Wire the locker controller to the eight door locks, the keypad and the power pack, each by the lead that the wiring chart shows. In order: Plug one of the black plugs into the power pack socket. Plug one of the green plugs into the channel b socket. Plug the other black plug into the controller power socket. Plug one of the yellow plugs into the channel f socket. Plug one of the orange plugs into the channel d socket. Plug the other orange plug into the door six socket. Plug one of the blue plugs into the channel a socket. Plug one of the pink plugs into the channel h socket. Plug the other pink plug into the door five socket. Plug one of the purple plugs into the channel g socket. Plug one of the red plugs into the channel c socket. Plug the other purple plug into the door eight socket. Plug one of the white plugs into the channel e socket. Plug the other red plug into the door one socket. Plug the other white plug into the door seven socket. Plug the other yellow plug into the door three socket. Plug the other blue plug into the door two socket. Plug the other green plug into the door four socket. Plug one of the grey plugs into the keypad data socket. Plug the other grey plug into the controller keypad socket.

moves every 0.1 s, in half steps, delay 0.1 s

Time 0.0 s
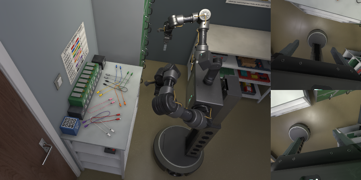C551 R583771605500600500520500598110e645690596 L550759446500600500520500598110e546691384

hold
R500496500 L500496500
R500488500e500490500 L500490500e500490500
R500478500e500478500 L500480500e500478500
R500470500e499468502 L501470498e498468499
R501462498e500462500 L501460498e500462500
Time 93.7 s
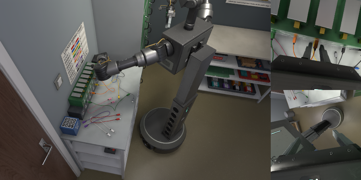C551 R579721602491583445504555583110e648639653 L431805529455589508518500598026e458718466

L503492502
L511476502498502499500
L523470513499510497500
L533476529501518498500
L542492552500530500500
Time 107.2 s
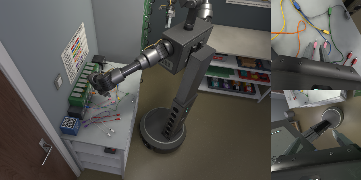C551 R579721602491583445504555583110e648639653 L460824498536590523555500416026e467721446

hold
L500500500
L500500500500502500500
hold
hold
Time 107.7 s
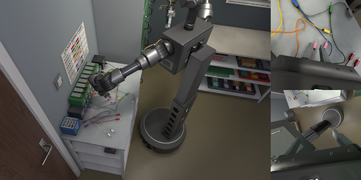C551 R579721602491583445504555583110e648639653 L460826497536591523554500416026e467723447

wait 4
L497498501
hold
L500500500
hold
hold
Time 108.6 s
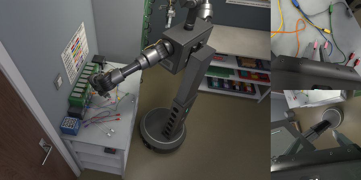C551 R579721602491583445504555583110e648639653 L460826497536591523554500416026e467723447

L502518501
L501538503
L501546503
L498542499
L499528497
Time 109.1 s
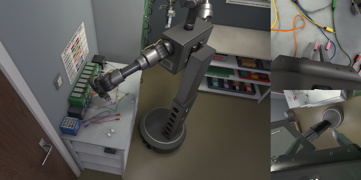C551 R579721602491583445504555583110e648639653 L460834498536590523554500416026e467727450

L501514498
L503506499
hold
hold
L500500500500500500474
hold
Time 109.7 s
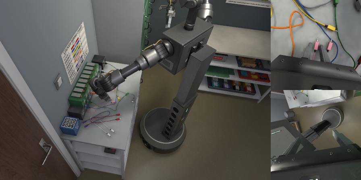C551 R579721602491583445504555583110e648639653 L460837497536591523554500416026e467730452

hold
hold
hold
hold
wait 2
L500482500
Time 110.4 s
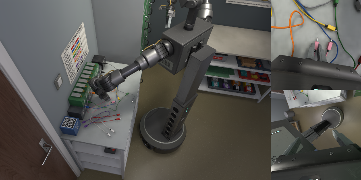C551 R579721602491583445504555583110e648639653 L460837497536591523554500416011e467730451

L502466501500498500500
L506452506500492500500
L514446514500484500500
L530448531500466500500
L544458550500444500500
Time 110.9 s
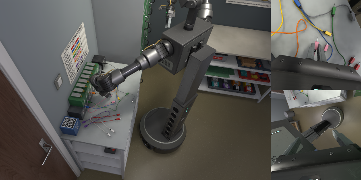C551 R579721602491583445504555583110e648639653 L462826500533591526562500421011e468723446

L550468566502426501500
L549476575503416499500
L540484581503408499500
L528490581503408499500
L518492581500408500500e494546532
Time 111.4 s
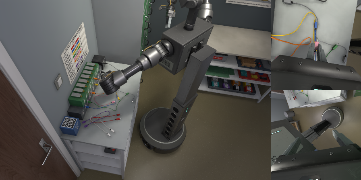C551 R579720601491583445504555583110e648639653 L474820519507591542599500484011e471719439

L510494579500406500500
L495496573500406500500
L483500566500410500500
L469500561499414502500e496586608
L459502552499420502500e499576621
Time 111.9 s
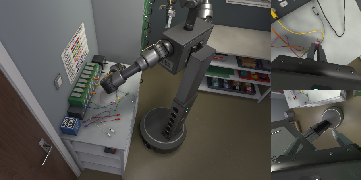C551 R579720601491583445504555583110e648639653 L473818539473591533577499564011e469736454

L443506546497424501500e497558625
L423510545497426501500e499538621
L408516535497438501500
L400520520497460501500
L410522510500478500500
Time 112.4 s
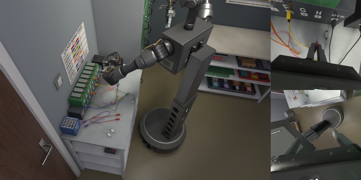C551 R579721602491583445504555583110e648639653 L454821551459591510524500597011e469749483

L426522506
L447518504
L469512503
L484506502
hold
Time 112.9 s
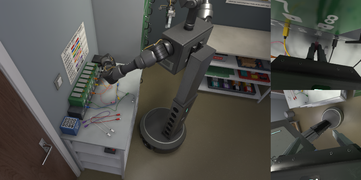C551 R579721601491583445504555583110e648639653 L439826553458590508518500598011e468749485

hold
hold
hold
hold
hold
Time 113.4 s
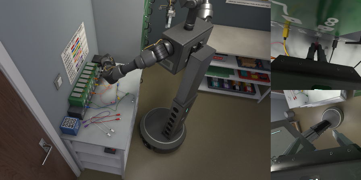C551 R579721601491583445504555583110e648639653 L439826553458591508518500598011e468748485

L500502500499500504500
L499504497500500507500
L497504498501500506500
L493500500
L489500502
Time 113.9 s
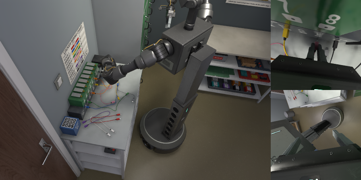C551 R579721602491583445504555583110e648639653 L438826552455589508518500598011e468749484

L486498503
L481500504
L474500502
L474500502
L476502503
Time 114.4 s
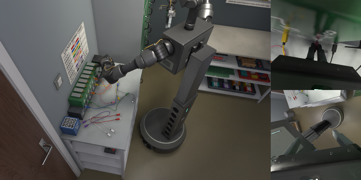C551 R580720602491583445504555583110e648639653 L435826553456589508518500598011e468748485

L477502502
L484502502
L491502499
L498502499
L502502497
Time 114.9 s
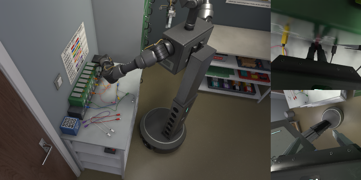C551 R580721602491583445504555583110e648639653 L434826553456589508518500598011e468748486

L506502499
hold
L506500499
hold
hold
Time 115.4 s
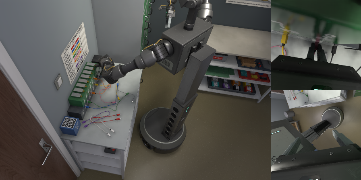C551 R579721602491583445504555583110e648639653 L434826553455589508518500598011e468748485

L506500499500500500515
hold
hold
hold
L504492498498502499500
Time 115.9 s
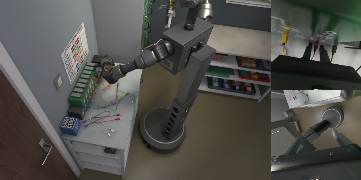C551 R579721601491583445504555583110e648639653 L435826553454589508518500598026e468748485

L508474496499504497500
L516448487499514497500e484472477
L526422472498530496500
L531408453497550493500
L534412438495570489500
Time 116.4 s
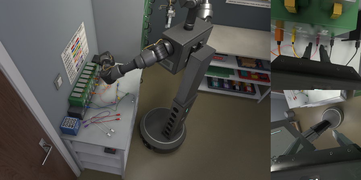C551 R579721602491583445504555583110e648639653 L439813549459590515534500594026e465743479

L537428429492584487500
L541446424489592488500
L542466425488596490500
L542480422487598491500
L541490419486596493500
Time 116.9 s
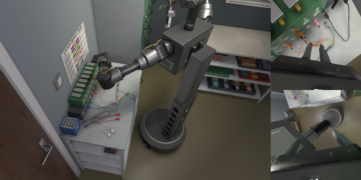C551 R579720601491583445504555583110e648639653 L450798529486595529592501540026e465723452

L543496413483596496500
L544502407484598499500
L543510406486596503500
L542522408487596506500
L544536412486596507500
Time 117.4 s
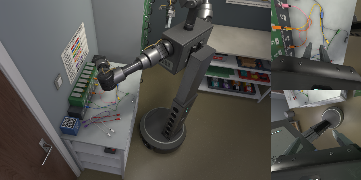C551 R579721602491583445504555583110e648639653 L461798505508598516588501453026e469711440

L538556424489592509500
L527578444492586509500
L518588462494574508500
L509584479497556508500
L505570489497538508500
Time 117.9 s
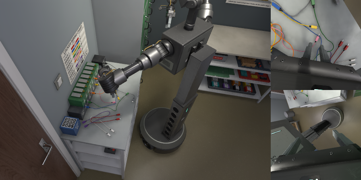C551 R579721602491583445504555583110e648639653 L469817489506600502529500404026e471714437

L502548497499522504500
L503526499501510503500
L500510500
hold
L502500501500500500500
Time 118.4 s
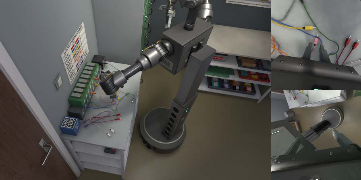C551 R579721602491583445504555583110e648639653 L469826488503600501515500401026e471720439

hold
hold
L500498500
hold
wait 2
L500520500
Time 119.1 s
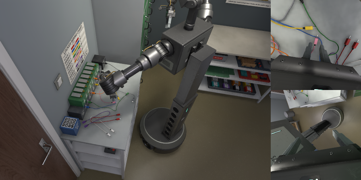C551 R579721602491583445504555583110e648639653 L469826488503600501515500401026e471720439

L500538500e498520513
L501544498
L501538498
L502528497
L501516496
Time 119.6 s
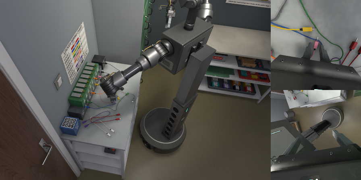C551 R579721602491583445504555583110e648639653 L469836488504600501515500401026e471725441

L501506498
hold
L500500500500500500474
hold
hold
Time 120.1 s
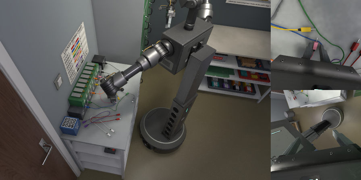C551 R579721602491583445504555583110e648639653 L469837488503600501515500401025e472726441

hold
hold
hold
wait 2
L501478503
L502454504500494500500
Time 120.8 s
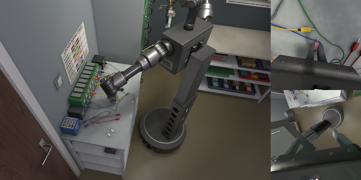C551 R579721602491583445504555583110e648639653 L469837488504600500515500401011e472726441

L499424502500482500500
L495398504500468500500
L488382507498450499500
L485384509499434497500
L475402520501418498500
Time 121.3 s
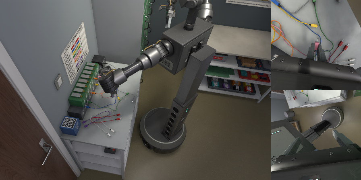C551 R579721601491583445504555583110e648639653 L468812489503600502543500410011e471713437

L467426528500406500500
L461454534498402499500
L456478538499402497500
L455492540500402500500
L456498541499402502500e480520537
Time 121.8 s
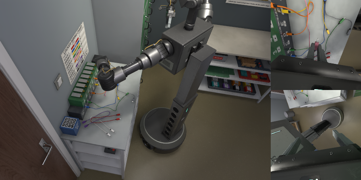C551 R579721602491583445504555583110e648639653 L458797497501600504597499476011e469710438

L459500537500404500500e479510539
L460498536500404500500e479496536
L461502534499402502500e477494542
L459506533499402502500e479496543
L459516533500404500500e480500544
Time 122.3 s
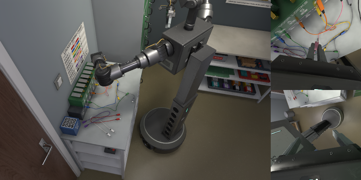C551 R579721601491583445504555583110e648639653 L447798507498600502578500563011e463712449

L459524533500408500500e483506544
L457528529499426502500
L456530524499446502500
L463524516501470503500
L476516508501488503500
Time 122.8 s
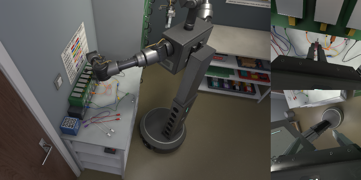C551 R579721602491583445504555583110e648639653 L435805515497600500520500598011e459715462

L489508502
L498502499500500500500
hold
hold
hold
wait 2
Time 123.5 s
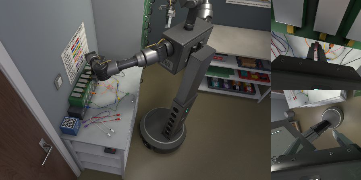C551 R579721602491583445504555583110e648639653 L433806516496600500518500598011e458716464

L497500498
L491500499
L486498500
L483498503
L481498504
